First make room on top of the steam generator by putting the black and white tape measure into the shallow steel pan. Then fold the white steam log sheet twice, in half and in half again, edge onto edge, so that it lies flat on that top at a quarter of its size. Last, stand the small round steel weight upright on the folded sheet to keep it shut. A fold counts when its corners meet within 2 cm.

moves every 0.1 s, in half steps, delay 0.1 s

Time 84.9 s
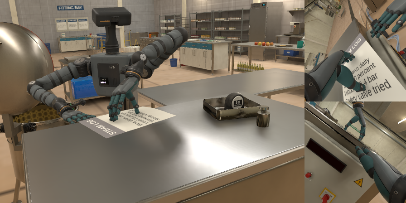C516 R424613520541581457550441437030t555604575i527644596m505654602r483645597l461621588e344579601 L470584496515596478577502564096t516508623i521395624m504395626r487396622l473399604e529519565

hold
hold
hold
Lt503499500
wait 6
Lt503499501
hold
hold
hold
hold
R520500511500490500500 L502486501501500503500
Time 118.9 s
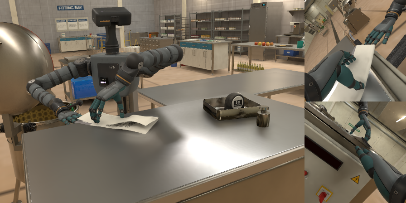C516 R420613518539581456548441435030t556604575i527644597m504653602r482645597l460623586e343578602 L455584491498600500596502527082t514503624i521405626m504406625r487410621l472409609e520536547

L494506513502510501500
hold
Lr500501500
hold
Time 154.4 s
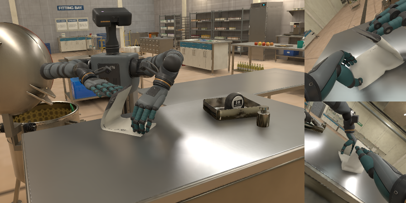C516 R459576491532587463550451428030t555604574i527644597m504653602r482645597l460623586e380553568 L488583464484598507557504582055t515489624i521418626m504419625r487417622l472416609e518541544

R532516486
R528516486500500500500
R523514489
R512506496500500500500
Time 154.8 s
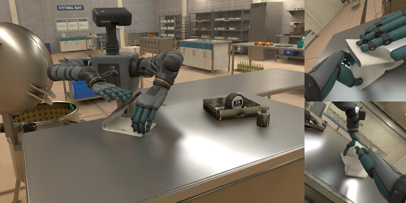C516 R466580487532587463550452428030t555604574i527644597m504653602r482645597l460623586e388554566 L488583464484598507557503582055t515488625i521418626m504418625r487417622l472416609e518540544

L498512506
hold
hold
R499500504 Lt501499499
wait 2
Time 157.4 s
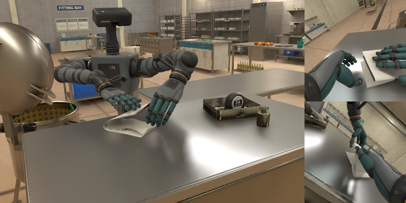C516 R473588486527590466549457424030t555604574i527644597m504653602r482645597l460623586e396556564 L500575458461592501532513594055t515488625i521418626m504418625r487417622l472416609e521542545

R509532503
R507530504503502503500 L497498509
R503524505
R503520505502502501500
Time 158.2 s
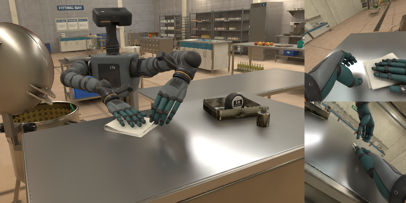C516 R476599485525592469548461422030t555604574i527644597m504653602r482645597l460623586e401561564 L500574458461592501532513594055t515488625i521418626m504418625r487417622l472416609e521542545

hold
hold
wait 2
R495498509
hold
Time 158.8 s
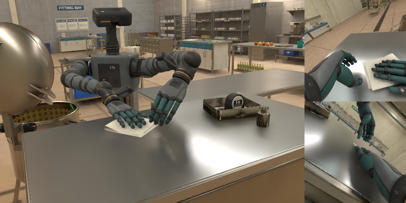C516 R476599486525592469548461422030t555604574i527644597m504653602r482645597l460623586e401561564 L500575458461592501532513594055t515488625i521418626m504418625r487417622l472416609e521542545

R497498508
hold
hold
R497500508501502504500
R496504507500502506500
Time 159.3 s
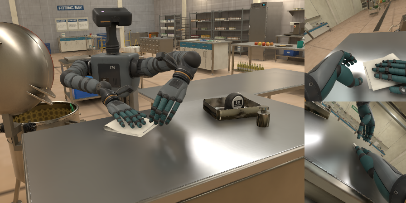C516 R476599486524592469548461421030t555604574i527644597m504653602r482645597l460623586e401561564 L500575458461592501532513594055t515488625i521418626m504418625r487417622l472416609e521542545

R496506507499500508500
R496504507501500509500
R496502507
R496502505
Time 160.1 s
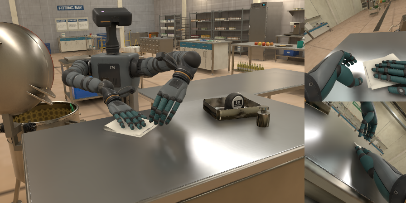C516 R475600485519593469548464420031t555604574i527644596m505655600r483645597l460623586e403560564 L500575458461592501532513594055t515488625i521418626m504418625r487417622l472416609e521542545

R499500502r500500501
R500500500502504501500
R499502502502504501500m500497503
R498502506
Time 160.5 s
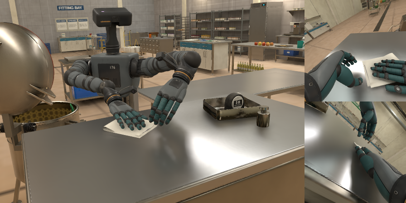C516 R476600484518593468546464419030t555604574i527643596m505654601r482645597l460623586e405560564 L500575458461592501532513594055t515488625i521418626m504418625r487417622l472416609e521542545

Ri499499502
hold
Rm500497504 L497500509499500497500t500503500i500498500m500498500r500498500l500497500
Rr500499500 L493504508498504487500
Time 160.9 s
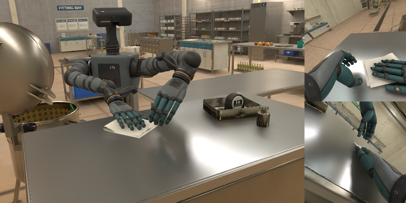C516 R476600484518593468545464419030t555604574i526644596m505654601r483645597l460623586e405560564 L500575458462592500532513594055t515488625i521418626m504418625r487417622l472415609e521542545

L487506508496508475500
Rm500496504r500499500 L480508508496510469500
Ri500499502 L482510509494508466500
L485512508494508466500
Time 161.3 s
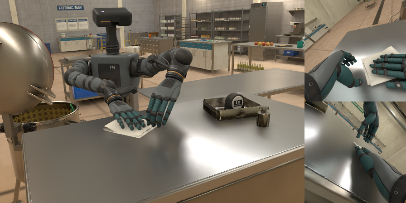C516 R476600484518593468545463419030t555604574i526644597m505654601r483644597l460623586e405560564 L498577458483598499540508591059t515491625i521416626m504416625r487416622l472413609e520538546

Rm499496504 L485512508496510469500
Rr500500501 L485512508495510471500
Rm499496505 L487514508496508473500
Ri501498501 L489514507498504482500
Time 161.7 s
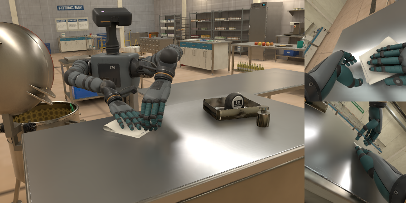C516 R476600484518593468545463419030t555604574i526644597m504654601r483645597l460623586e405560564 L496580459505600497547501588059t515491625i521416626m504416625r487416622l472413609e518535546

Ri501499500 L491516508498502493500
L496516507
L497514508
hold
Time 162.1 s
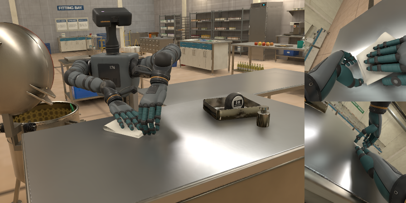C516 R476600484518593468545463419030t555604574i527643597m504654602r483645598l460623586e405560564 L495583459508600496548500588059t515491625i520417626m504416625r487416622l472413609e518535546

L498504506
hold
Li501499499
Rm500495505
Rr500500499 L498504506503504499500
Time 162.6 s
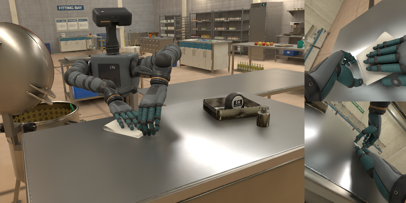C516 R476600484518593468545463419030t555604574i527643596m504654602r483645598l460623586e405560564 L495584459508600495548500588059t515491625i521416625m504416625r487416622l472413609e518535546

R496504505504500501500 L498504506502508501500i501499500
Ri500500501 L496506505
L498506506
R499504504i499499501r500500501 Li501499501
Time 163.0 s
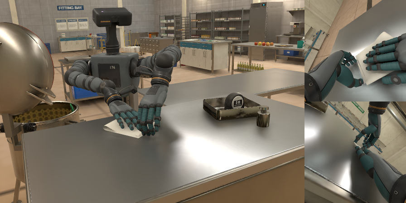C516 R476600484518593468546464419030t555604574i527644597m505654601r483645597l460623586e405560564 L495584459507600495551500586060t515491625i521416625m504416625r487416622l472413609e518536546

R499504502
R499504502m499495506 L498508506
R499504502 L498508506
R497506501504502501500
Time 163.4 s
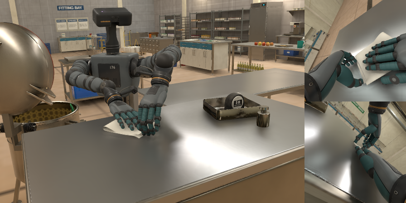C516 R476599483518593468545463419030t555604574i526643597m504654602r483645598l460623586e407560564 L495584459507600495551501586060t515491625i521416625m504416625r487416622l472413609e518536546

R497506501504504501500
R497506501
R498504499504504501500m499494506
hold
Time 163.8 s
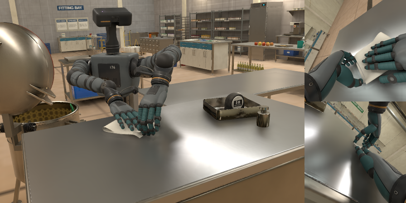C516 R476599483517593467544463418030t555604574i526643597m505654602r483645598l460623586e408560565 L495584459507600495551501586060t515491625i521416625m504416625r487416622l472413609e518536546

hold
R495506503
Lt500499500
Ri501500501
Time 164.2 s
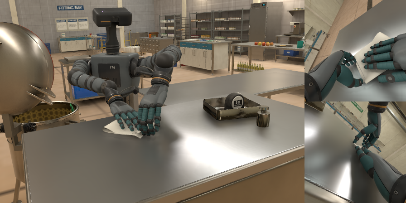C516 R476599482517593467544463418029t555604574i526643597m505653602r483645598l460623586e409560565 L495584459506600495551501586060t515491625i521416626m504416625r487416622l472413609e518536546

hold
L498506506t501499499
Ri500500499 L501496504
R496506507i500500499 L503486505503500503500i500499500
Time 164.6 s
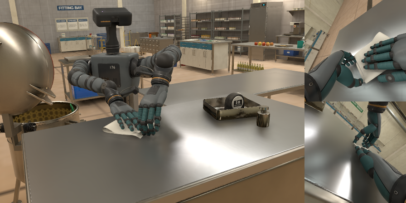C516 R476600482517593467544463418030t555604574i527644597m505653602r483645598l460623586e409560565 L495583459507600496551500586059t515490624i522414626m504416625r487416622l472413609e518536546

R490504511 L501474511504500514500t500501501
R482504517506498502500 L502468518504500520500
R478504520506496502500i499500501 L502470520505498523500i500501500
R478504520 L501476517504498520500
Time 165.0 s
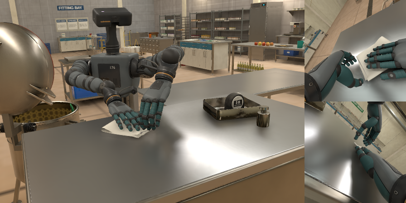C516 R474600483517593468545464418030t555604574i527644596m504654601r482645597l460623586e404560564 L496578461493600499550504586060t515491625i521415626m504416625r487416622l472413609e520536547

R479504518506498502500m499494507 L501486511502500511500
R480504516506496502500i500499501
R487504513504498501500m499493508
L496500507
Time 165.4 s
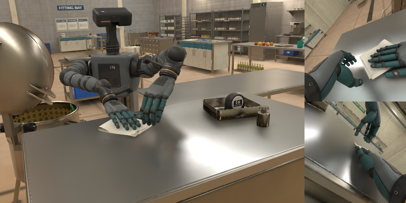C516 R471599485518593469547464419030t555604574i526644597m504654601r482645597l460623586e400559564 L496576461488599500550506586060t515491625i521415626m504416625r487416622l472413609e521537547

hold
hold
hold
Ri501499500m500492508
R496506507 L497498503
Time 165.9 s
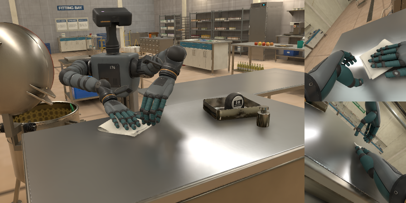C516 R471599485518593469547464419030t555604574i526644597m504654601r482645597l460623586e400559564 L496576461488599500550506587060t515491625i521415626m504416625r487416622l472413609e521537547

hold
hold
hold
L489504507494508492500t500504500i500497500m500496500r500496500l500497499
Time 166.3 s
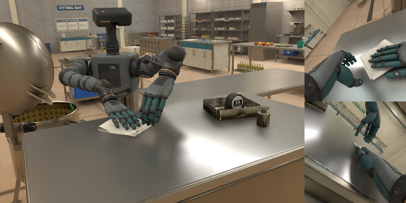C516 R471599485518593469547464419030t555604574i527643596m504654602r482645598l460623586e399559564 L496576461488599500550506586060t515491625i521415626m504416625r487416622l472413609e520537547

L478510507491518484500i500496500m500495500r500495500
Ri500500501 L474512508489520482500
Rm500492508 L473512510489520482500
L476512509489520482500
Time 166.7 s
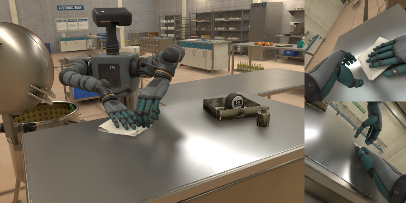C516 R471599485518593469547464419030t555604574i527644596m504654601r482645598l460623586e399559564 L492579461499600494561505579067t515494625i521412626m504411625r487411622l472410608e520536547

L480514508491518484500
L487514508494512492500
Ri499500500 L494514506497504497500
L496514505
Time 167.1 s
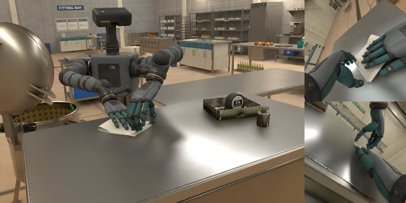C516 R471599485518593469547464419030t555604574i527644597m504654602r482645598l460623586e399559564 L489582462507599488569503572068t515495625i521412626m504411625r487411622l472410608e521536547

L498512506
Rm500492509 L498508506500500500500
hold
hold
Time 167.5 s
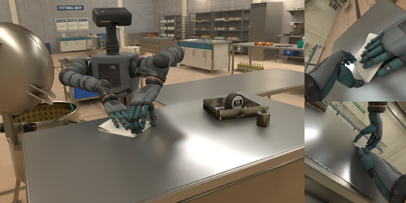C516 R471599486518593469547464419030t555604574i526644597m504654602r482645598l460623586e399559564 L489583462508599488569503572068t515495625i521412626m504411625r487411622l472410608e521536547

Lt500500499
R496504505
R496490507
R493474508m500492508 L499502504
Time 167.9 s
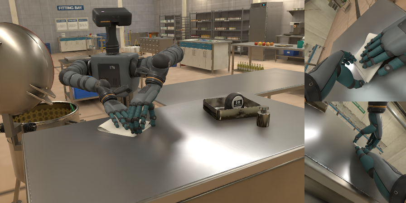C516 R471598486518594469547465419029t555604574i526644597m504651605r482645598l460623586e399558564 L489584462508599488569503572068t515495624i521411626m504411625r487411622l472410608e521537547

R484466516502502501500m500494505 Lt501500500
R477464524m500498501 Li499500500
R465472535496504499500m500505494 Lt500500501
R454480543494508498500m500507493
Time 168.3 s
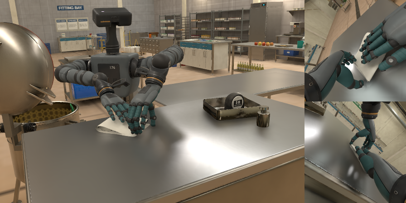C516 R466592490517593468545464418027t555604574i526644597m504647608r482645598l460623586e391554565 L489584462508599488569503572069t515496624i521411626m504411625r487411622l472410608e521536547

R448486548497508497500m500506494 Lt500499501
R450490548499508497500
R450496548498508499500e443506519
R450500548498506499500m500501499e447510520 Le493498496
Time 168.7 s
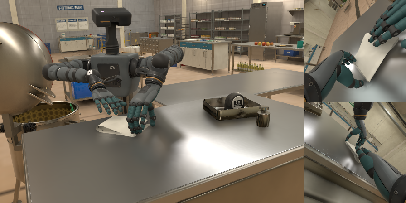C516 R455589499517592464539461417029t555604574i526644597m504653602r482645598l460623586e377553569 L488583462508599488569503572069t515495625i520411626m504411625r487411622l472410608e521537547

R453506545500506500500e453506520
R457510540502506501500e462506519
R471518530502504501500e475514513
R483524518
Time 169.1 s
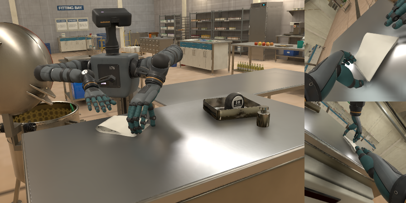C516 R446591507515592464535460415030t555604574i526644597m504653602r482645598l460623586e367555573 L488583462508599488570503572068t514495625i520411626m504411625r487411622l472410608e520536547

R490530509
R494528506
R496516505 Lt501499499
hold
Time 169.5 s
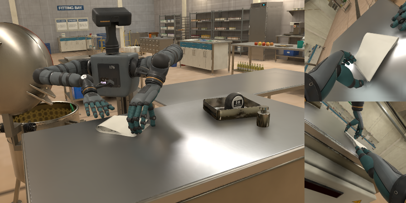C516 R445597508515592464535461415030t555604574i526644597m504653602r482645598l460623586e366559574 L488584462508599488569503572069t515495625i520411626m504411625r487411622l472410608e520536547

hold
Lt501499500
Li501500500
hold
R498500499 Lt501499501
hold
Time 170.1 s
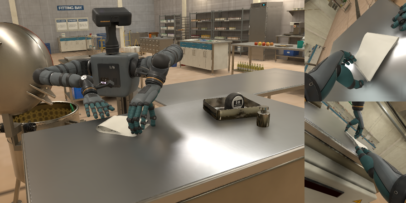C516 R444597508515592464535461415030t555604574i526644597m504653602r482645598l460623586e366559574 L489584462508599488569503572069t515495624i521411626m504411625r487411622l472410608e520536547

R499500502
hold
hold
R508504501498502499500
R516510497
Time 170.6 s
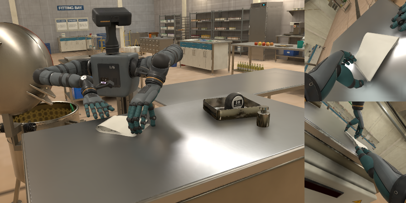C516 R445597508515592463535460415030t555604574i526644597m504653602r482645598l460623586e367559573 L489584462508599488569503572068t515495624i521411626m504411625r487411622l472410608e520536547

R514508496498500499500
R511504498
R510500501
R511500506
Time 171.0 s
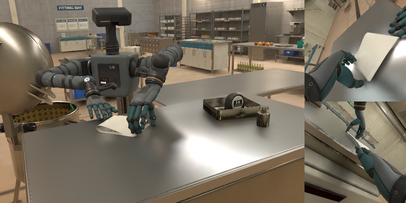C516 R448599506515592463535460415030t555604574i526644597m504653602r482645598l460623586e370561572 L489584462508599488569503572068t515495625i521411626m504411625r487411622l472410608e520536547

R512498508
R511500510
R511500510
R511500510
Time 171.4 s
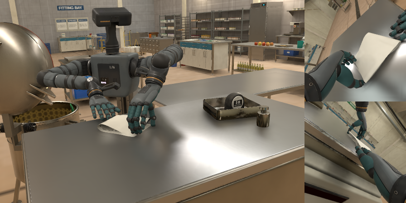C516 R451599508515592463535460415030t555604574i526644597m504653602r482645598l460623586e372561571 L489583462508599488569503572068t515495625i521411626m504411625r487411622l472410608e520536547

hold
R501498504
hold
hold
L500500506497500503500
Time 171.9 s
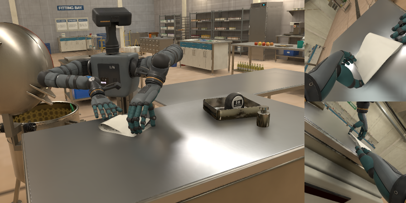C516 R452599508515592463535460415030t555604574i526644597m504653602r482645598l460623586e372561570 L489583462508599488569503572068t515495625i521411626m504411625r487411622l472410608e520536547

L500498506493500508500
L500498506492502510500
L500498506493502508500
L501500504494500504500
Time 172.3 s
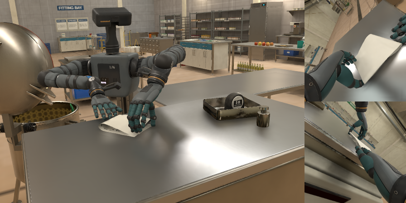C516 R452599508515592463535460415030t555604574i526644597m504653602r482645598l460623586e372561570 L489583462503599484570510571068t515495625i521411626m504411625r487411622l472410608e524537549

L499502504497500503500t501499500
hold
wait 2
R499500502 L501504504t501498500
R500502500 Lt501500500i500498500m500499500r500498500l500498500
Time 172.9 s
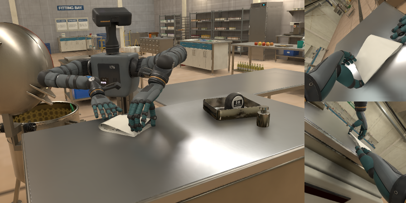C516 R452599508515592463535460415030t555604574i526644597m504653602r482645598l460623586e372561570 L489583462502598483570511571069t515495624i521411626m504411625r487411622l472410608e525537549

R502502501 L499506502500498500500
R502500501 L497504501t501502500i500498500m500497500r500498500l500497499
R502500501 L496504501499498502500t501503500i500498500r500498500
L496504501
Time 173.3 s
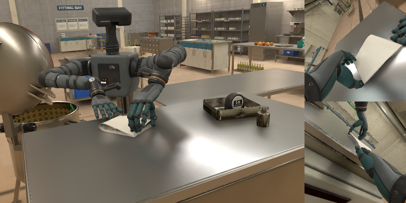C516 R453599508515592463535460415030t555604574i526644597m504653602r482645598l460623586e373561570 L489583461502599483569511572073t515497624i521409626m504409625r487408622l472408608e524537549

R501498503 L497504501498498499500t501504500i500497500m500498500r500497500l500497499
R501498503 L497504501498498499500r500498500
hold
Lm500499500
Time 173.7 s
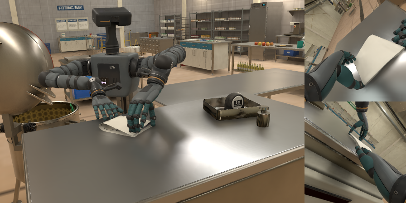C516 R453599507515592463535460415030t555604574i526644597m504653602r482645598l460623586e373561570 L488583461502598483568511573079t515500624i521406626m504406625r487406622l472405607e523537549

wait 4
R499500502 Lt500501501
hold
hold
Lt500501500r500502500l500501500
